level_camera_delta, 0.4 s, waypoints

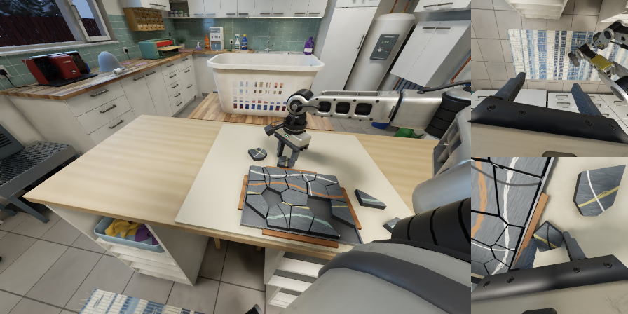R 183 375 436, 0 100 0, -48 0 88, 52. L -420 296 -35, 0 100 1, 93 0 -36, 92. Base. Head -29 40. Camera 411, 0 64 77, 100 0 0

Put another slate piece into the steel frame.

R496475491500511500489 B500500500
